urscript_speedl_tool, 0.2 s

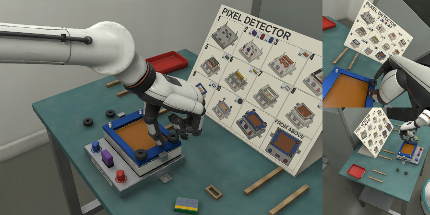R 18 519 599, -1 100 0, 92 1 39, 22, tips 21 36 176, 21 97 178, 8 62 105, -14 57 94, -30 56 84. Base. Camera 611, -1 59 81, 100 2 0

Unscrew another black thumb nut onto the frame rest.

speedl(in_tool([0.000, 0.002, 0.005, -0.01, 0.00, 0.95]), a=5)
rq_move(216)
set_thumb([0.005, -0.003, -0.002])
set_index([0.000, 0.000, 0.000])
set_middle([0.000, 0.000, 0.000])
set_ring([0.000, 0.000, 0.000])
set_little([0.000, 0.000, 0.000])
set_base([0.000, 0.000, 0.00])
